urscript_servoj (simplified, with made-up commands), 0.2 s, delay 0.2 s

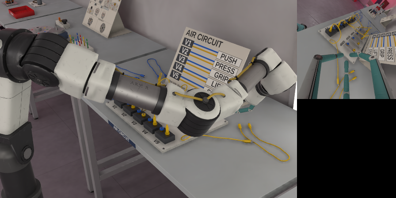R joints 31 60 -15 65 106 -85 3, 577 -496 153, 32 68 -66, 94 -33 11, 23, tips 0 -18 199, 16 9 199, -16 9 199. Torso joints 519. Base. Camera -669 -834 902, 78 41 -48, 43 -90 -7
servoj([0.5411, 1.0389, -0.2694, 1.1394, 1.8459, -1.4840, 0.0467])
rq_move(222)
set_thumb([0.000, -0.018, 0.199])
set_index([0.016, 0.009, 0.199])
set_middle([-0.016, 0.009, 0.199])
set_torso([0.519])
set_base([0.000, 0.000, 0.0000])

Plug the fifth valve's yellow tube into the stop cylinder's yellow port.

servoj([0.9056, 0.9126, -0.5281, 0.9085, 1.4919, -1.6630, -0.1055])
